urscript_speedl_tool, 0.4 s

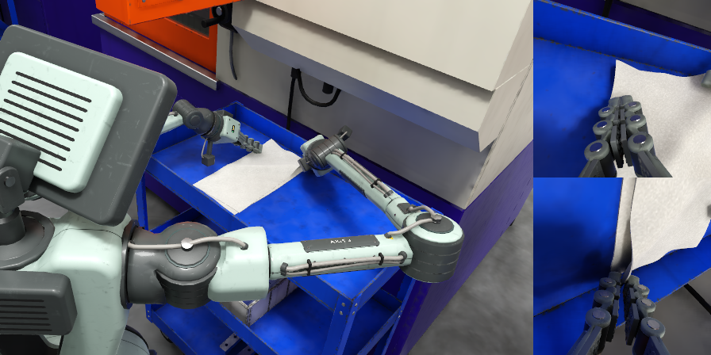R 179 692 1018, 0 63 78, -56 -64 52, 5. L 38 699 1067, 67 60 44, 74 -47 -48, 0. Camera 1450, 6 60 80, 100 -10 0

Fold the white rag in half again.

speedl(in_tool([-0.024, -0.036, -0.039, 0.00, 0.00, 0.00]), a=5) # right
rq_move(225) # right
speedl(in_tool([0.000, 0.000, 0.000, 0.00, 0.00, 0.00]), a=5) # left
rq_move(254) # left
